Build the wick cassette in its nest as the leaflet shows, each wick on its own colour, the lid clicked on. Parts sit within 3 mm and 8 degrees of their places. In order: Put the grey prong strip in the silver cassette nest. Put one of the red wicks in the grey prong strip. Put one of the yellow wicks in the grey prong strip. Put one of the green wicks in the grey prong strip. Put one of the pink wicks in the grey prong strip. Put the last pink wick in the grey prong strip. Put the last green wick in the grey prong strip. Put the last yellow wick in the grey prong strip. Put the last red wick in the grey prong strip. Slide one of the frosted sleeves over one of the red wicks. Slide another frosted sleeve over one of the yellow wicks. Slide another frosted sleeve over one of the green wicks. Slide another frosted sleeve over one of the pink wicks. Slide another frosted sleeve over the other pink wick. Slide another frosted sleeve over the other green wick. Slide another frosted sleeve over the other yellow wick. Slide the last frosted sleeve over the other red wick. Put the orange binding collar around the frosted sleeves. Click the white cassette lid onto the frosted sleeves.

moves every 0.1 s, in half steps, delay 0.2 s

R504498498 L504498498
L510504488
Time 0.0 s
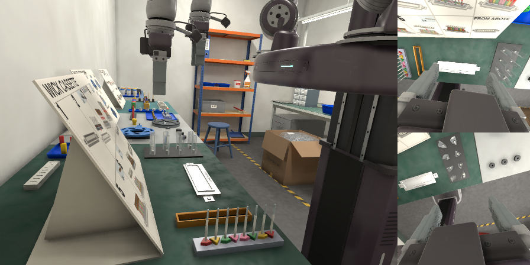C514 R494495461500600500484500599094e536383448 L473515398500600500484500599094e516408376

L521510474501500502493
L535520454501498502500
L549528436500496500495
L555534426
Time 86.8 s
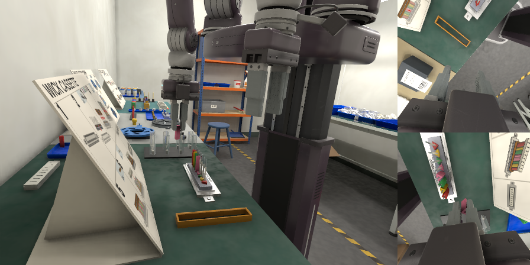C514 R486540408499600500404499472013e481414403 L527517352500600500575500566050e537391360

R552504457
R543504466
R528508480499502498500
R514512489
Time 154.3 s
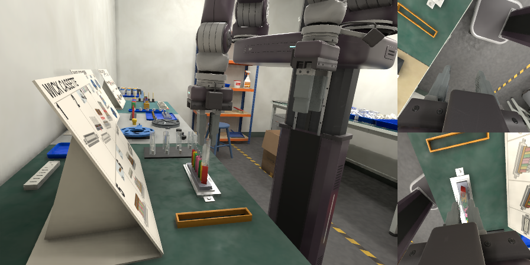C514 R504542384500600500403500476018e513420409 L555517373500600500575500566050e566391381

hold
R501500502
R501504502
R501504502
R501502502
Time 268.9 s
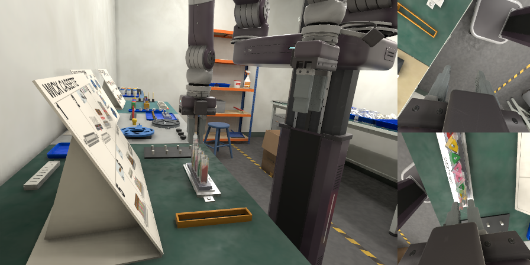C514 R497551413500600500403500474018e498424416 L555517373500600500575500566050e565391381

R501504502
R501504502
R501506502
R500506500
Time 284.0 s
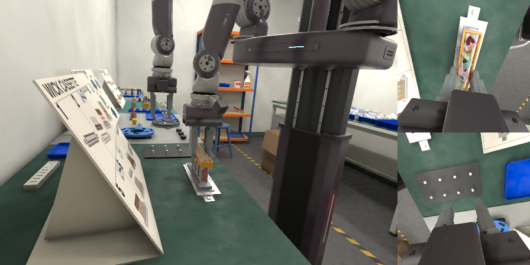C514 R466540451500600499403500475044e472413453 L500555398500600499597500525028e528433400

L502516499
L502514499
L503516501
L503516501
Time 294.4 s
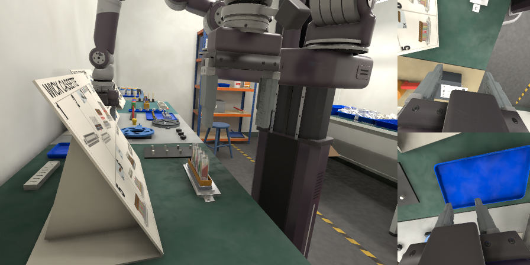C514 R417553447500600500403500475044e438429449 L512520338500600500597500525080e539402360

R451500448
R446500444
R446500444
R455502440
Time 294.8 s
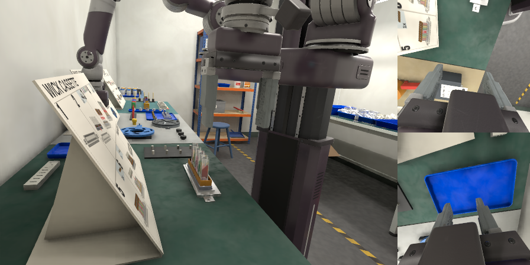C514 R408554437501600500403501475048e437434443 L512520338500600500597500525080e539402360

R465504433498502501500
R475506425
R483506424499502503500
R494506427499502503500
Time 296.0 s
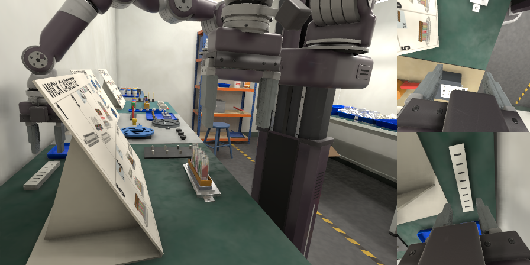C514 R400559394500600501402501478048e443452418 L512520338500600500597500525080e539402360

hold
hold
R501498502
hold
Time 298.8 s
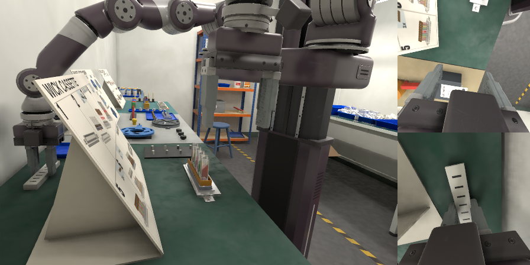C514 R400571390500600500402500478028e444466417 L512520338500600500597500525080e539402360

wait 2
R503488501
R503476501
R503462505
R503450512
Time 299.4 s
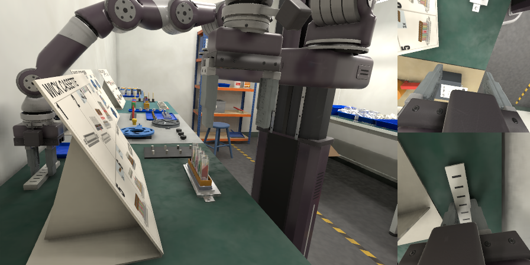C514 R400570390500600500402500478028e443464417 L512520338500600500597500525080e539402360

R503440525
R502438541
R505454564
R505474584
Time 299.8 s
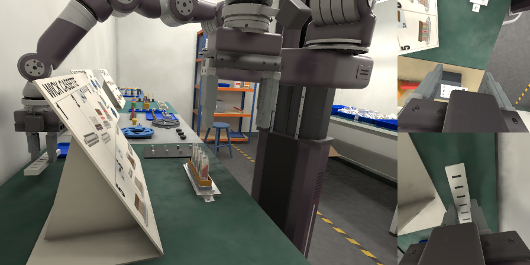C514 R401559394499600499402499478028e442450419 L512520337500600500597500525080e539402360

R503486594
R500486596502498499500
R502486595
R503486594
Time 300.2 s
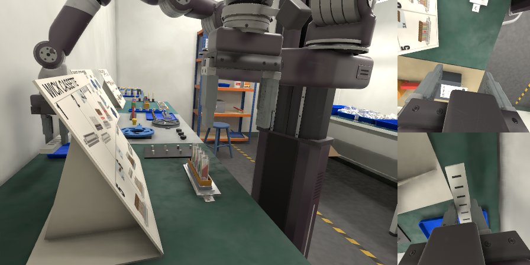C514 R401554408500600499402500478028e440442427 L512520338500600500597500525080e539402360

R504486596
R509486591502498499500
R534486570
R562488545
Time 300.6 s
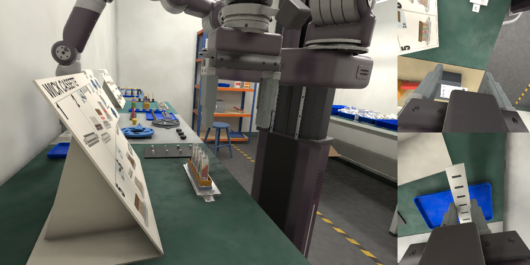C514 R401552428500600499403500477028e437436439 L512520338500600500597500525080e539402360

R578490529
R588490522500500500500
R591488523
R593486526
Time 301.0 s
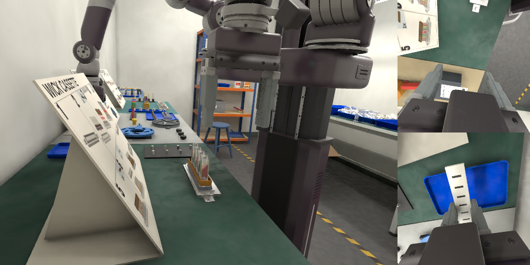C514 R414550440500600500403500476028e440426446 L512520338500600500597500525080e539402360

R593486526
R594484523
R592484520
R591486514
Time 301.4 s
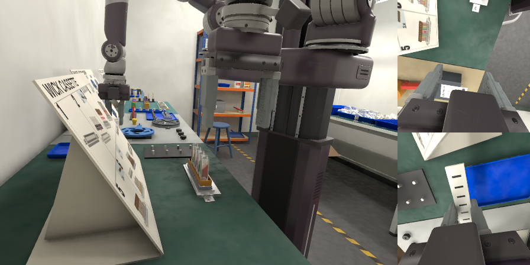C514 R433547446499600500403499476028e444420448 L512520338500600500597500525080e539402360

R583486488
R577486462
R577488447
R579490442499498498500
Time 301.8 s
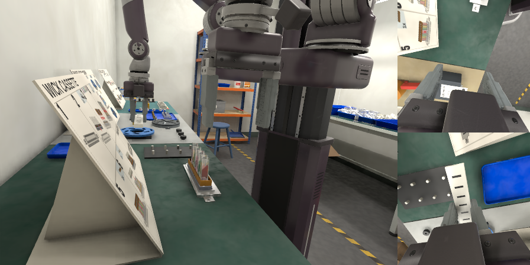C514 R451544446499600500403499477028e448417443 L512520338500600500597500525080e539402359

R577488443
R575490444e564494420 Le499500498
R567494441
R562498439
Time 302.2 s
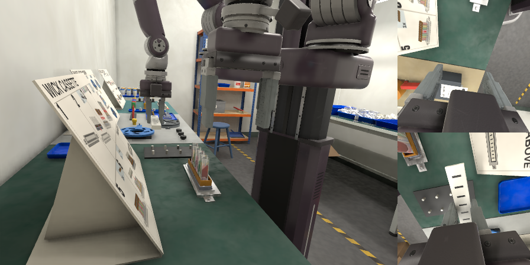C514 R465542435500600501403500476028e455416430 L512520337500600500597500525080e539402360

R557498439
R555500440
R555500440
R555500440
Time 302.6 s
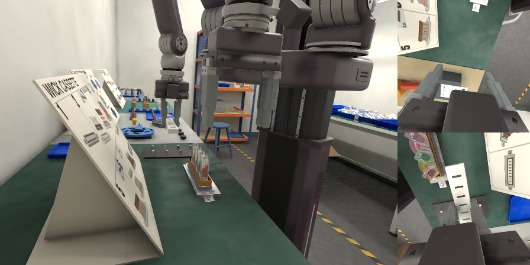C514 R478541423499600501403500476028e470415413 L512520337500600500597500525080e539402359

R557502439
R558502441
R548506448
R536512456
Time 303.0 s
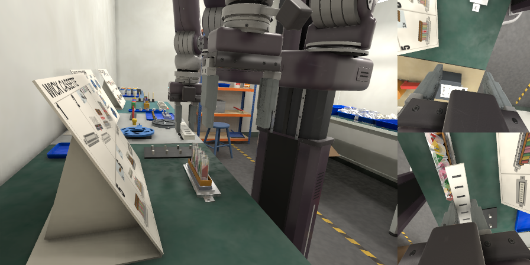C514 R492542409499600500403500476028e491415400 L512520337500600500597500525080e539402359

R526518467
R520522477
R514522487
R510516493
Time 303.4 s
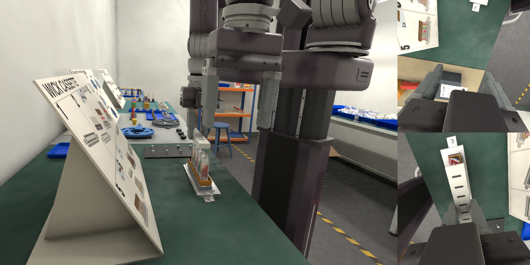C514 R499544401500600500403500476028e497417397 L513520337500600500597500525080e539402359

R505506497
hold
hold
R501500502
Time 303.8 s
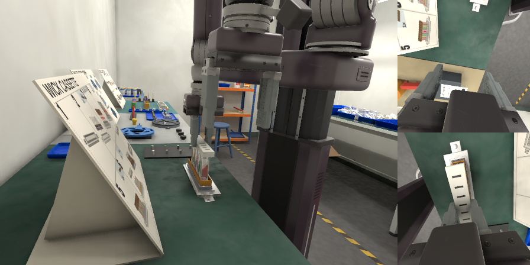C514 R501548399500600500403500476028e500421394 L512520337500600500597500525080e539402359

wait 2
R501500502
R498500501
R498500501
R498500501
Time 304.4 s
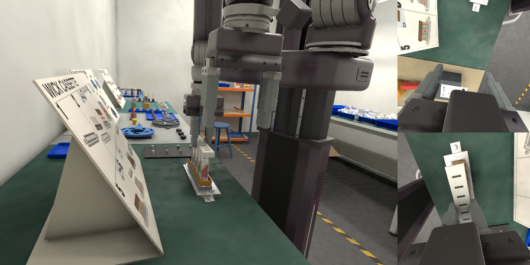C514 R501548399500600500403500476028e500421394 L512520337500600500597500525080e539402359

R499502503
hold
R499502503
hold
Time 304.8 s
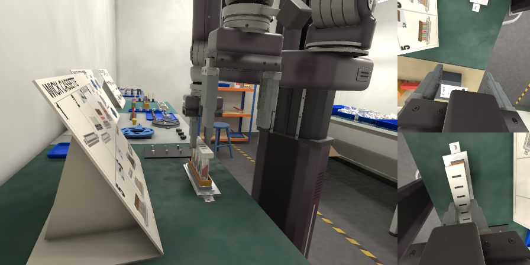C514 R500548399500600500403500476028e499422394 L512520337500600500597500525080e539402359

R501502502
hold
R501500502
R501500502
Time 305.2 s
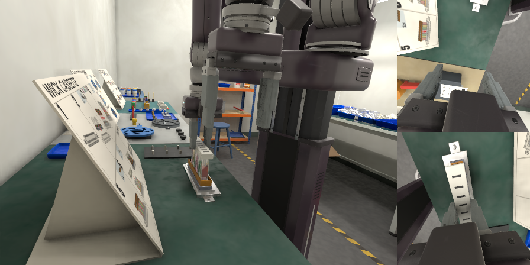C514 R500549399500600500403500476028e499422394 L512520337500600500597500525080e539402359

hold
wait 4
R499498503
hold
R500498504
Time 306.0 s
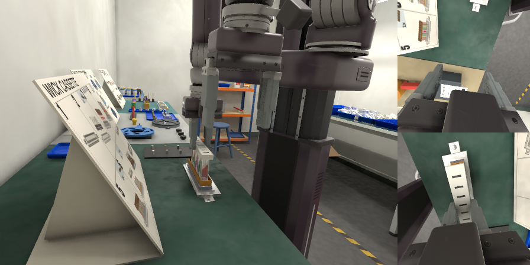C514 R500549399500600500403500476028e499422394 L512520337500600500597500525080e539402359

hold
hold
R501500502500498500500
hold
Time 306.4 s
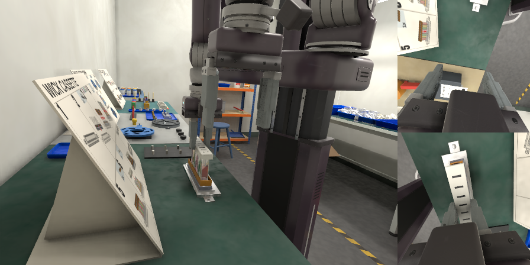C514 R500549399500600500403500476028e498422394 L512520337500600500597500525080e539402359

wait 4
R504498503
hold
hold
hold
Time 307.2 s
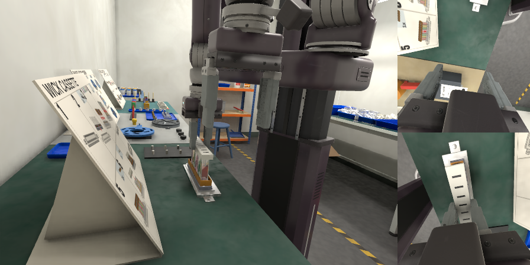C514 R500549399500600500403500475028e499423393 L512520337500600500597500525080e539402359

R501500502
hold
R501502502
hold
hold
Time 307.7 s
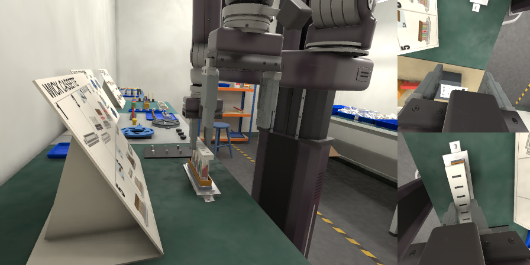C514 R500550399500600500403500475028e499423393 L512520337500600500597500525080e539402359

R501500502
R501502502
R501502502
hold
R501500502
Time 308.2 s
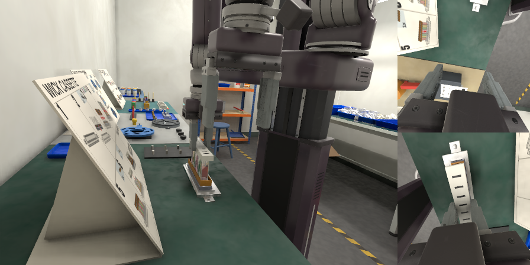C514 R500550399500600500403500475028e499424393 L512520337500600500597500525080e539402359

R501502502
hold
hold
R502500504
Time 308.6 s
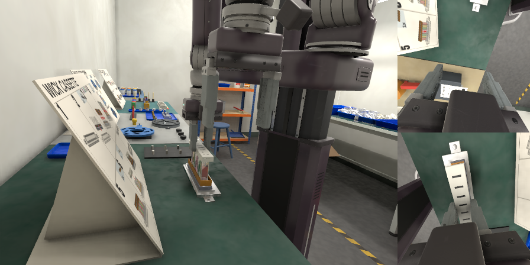C514 R500551399500600500403500475028e499424393 L512520337500600500597500525080e539402359

hold
R501500502
hold
hold
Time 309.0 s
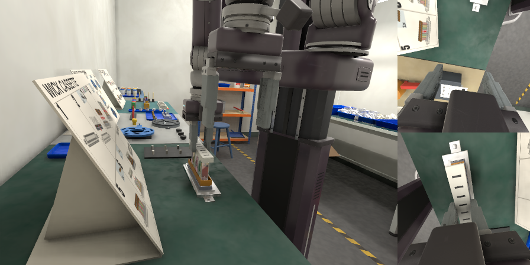C514 R500551399500600500403500475028e499424393 L512520337500600500597500525080e539402359

R501500502
hold
R499500503
R499500503
R501502502
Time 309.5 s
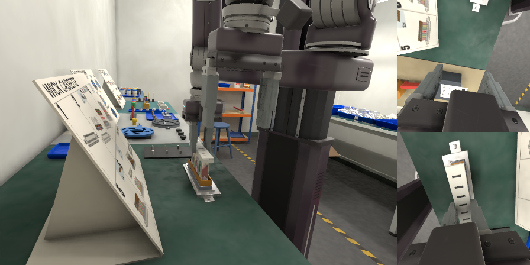C514 R500551399500600500403500475028e499425392 L512520337500600500597500525080e539402359

hold
R501502502
R501504502
hold
hold
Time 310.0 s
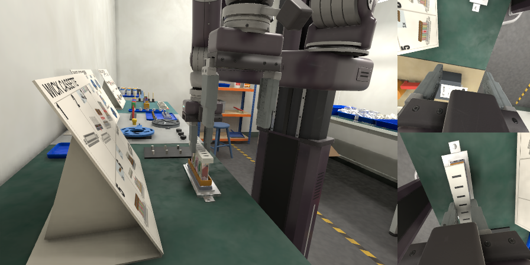C514 R500552399500600500403500475028e499425392 L513520337500600500597500525080e539402359

R501506502
hold
R501508502
hold
R501510502
hold
R500510500
R500512500
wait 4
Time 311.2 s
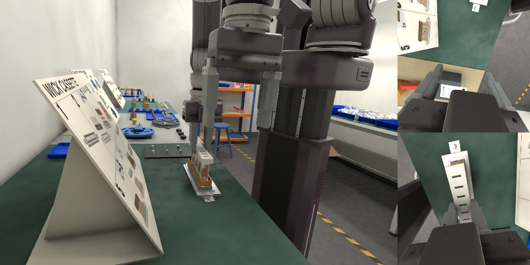C514 R500552399500600500403500475028e499425392 L513520338500600500597500525080e539402359

R501514502
hold
R500516500
hold
R501518502
hold
R499518503
R499518503
hold
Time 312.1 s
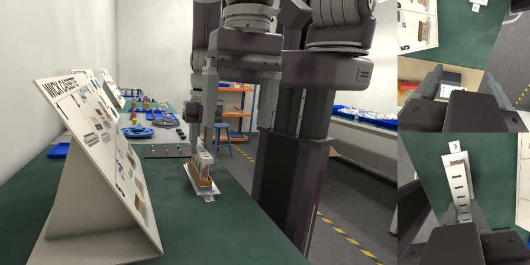C514 R500552399500600500403500475028e499426392 L513520338500600500597500525080e539402359

hold
R499514503
R499512503
R499510503
R499506503
R499504503
R501502502
R501500502
hold
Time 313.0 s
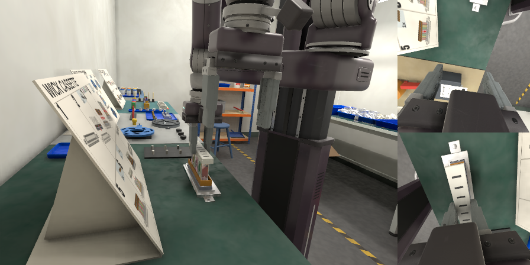C514 R500552399500600500403500475028e498426392 L513520337500600500597500525080e539402359

R501498502
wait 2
R501496502
hold
R502496504
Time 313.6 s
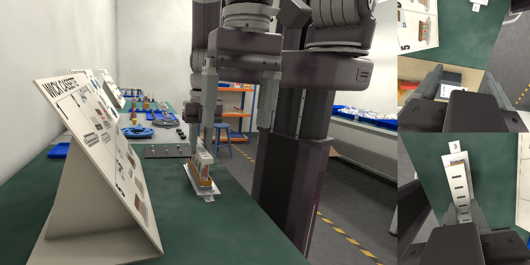C514 R500552399500600500403500475028e499425392 L512520337500600500597500525080e539402359

hold
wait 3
R501500502
R501502502
R501502502
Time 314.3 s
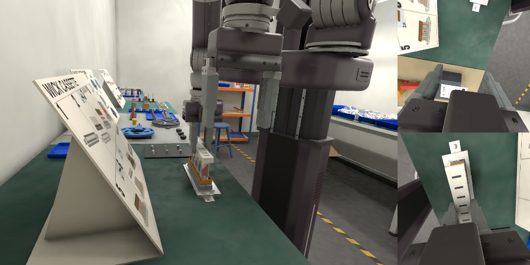C514 R500552399500600500403500475028e499425392 L512520337500600500597500525080e539402359

R501502502
hold
hold
R501502502500500500518
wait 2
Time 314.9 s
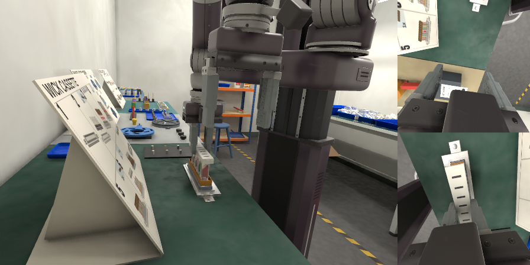C514 R500552399500600500403500475028e499426392 L513520337500600500597500525080e539402359

hold
R499494503500500500503
R499488503
R501478502500500500507
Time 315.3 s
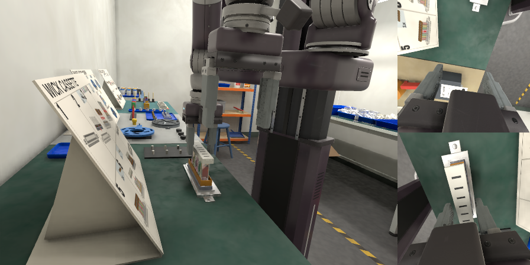C514 R500553399500600500403500475049e499426392 L512520337500600500597500525080e539402359

R501470502
R501458502500500500510
R500442500
R501432502500500500510
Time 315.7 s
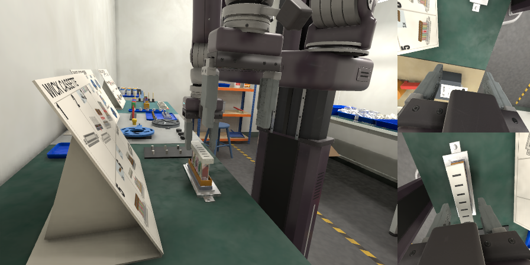C514 R500548399500600500403500475065e499419395 L512520337500600500597500525080e539402359

R499432503
R499442503501500502504
R501456502
R503470501
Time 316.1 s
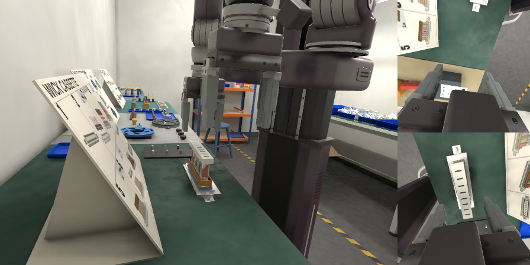C514 R500534398500600499403500475080e501406405 L513520337500600500597500525080e539402359

hold
hold
hold
hold
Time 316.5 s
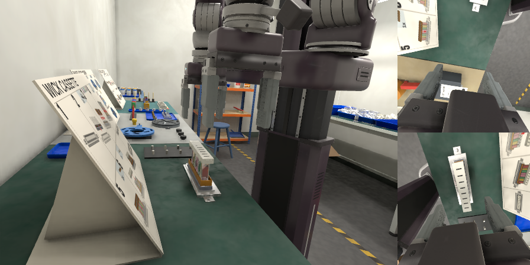C514 R500529398500600500403500475080e502403408 L513520337500600500597500525080e539402359

hold
hold
hold
hold
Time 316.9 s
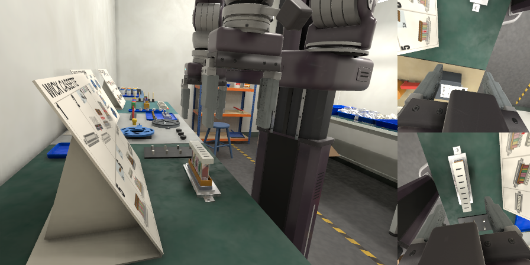C514 R500529398500600500403500475080e502403408 L512520337500600500597500525080e539402359

hold
hold
hold
hold
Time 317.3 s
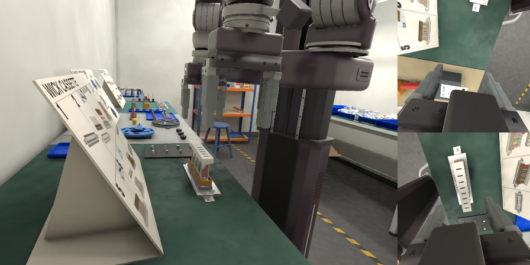C514 R500529398500600500403500475080e502403408 L512520337500600500597500525080e539402359

done
